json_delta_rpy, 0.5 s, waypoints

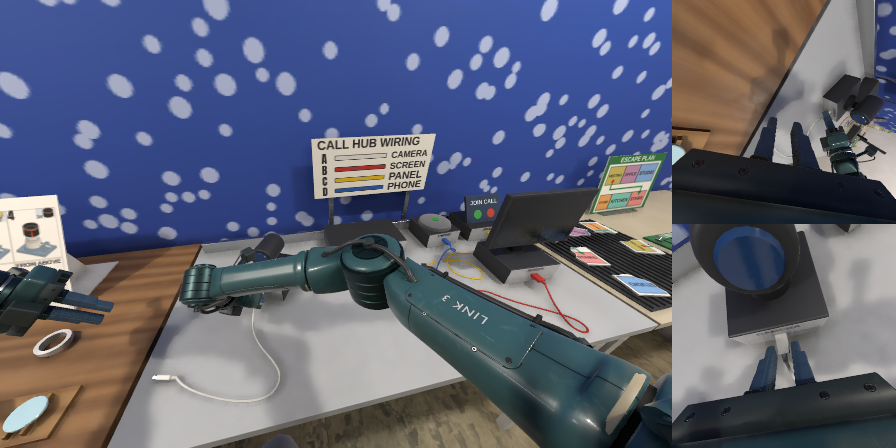R 543 104 38, 52 -24 -82, -41 -91 0, 21. L 501 394 112, 18 -62 -76, 30 -70 64, 21. Base. Camera 117 -18 507, 83 -17 -53, -20 -98 0

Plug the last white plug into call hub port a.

{"right": {"position": {"x": -9.4, "y": 3.4, "z": 14.1}, "grip": 0.23}, "left": {"position": {"x": 0.1, "y": -0.2, "z": -0.2}}, "base": {"forward": 0.1, "left": -0.2, "turn_left": 0.0}}
